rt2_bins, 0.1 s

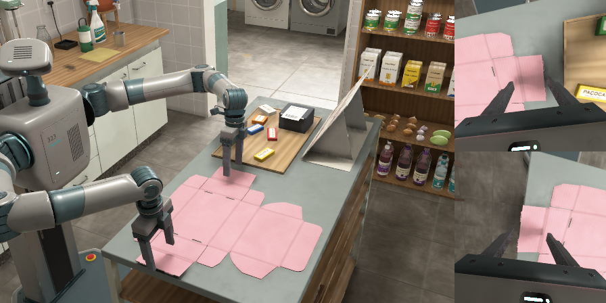R 624 -221 48, 1 10 -99, 3 99 10, 90. L 636 261 48, 0 -11 -99, 3 99 -11, 90. Base. Camera 1211 -1043 992, -35 77 -52, 91 41 -1

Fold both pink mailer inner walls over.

0 128 128 123 128 128 128 76 128 128 123 128 128 128 76 128 128 128
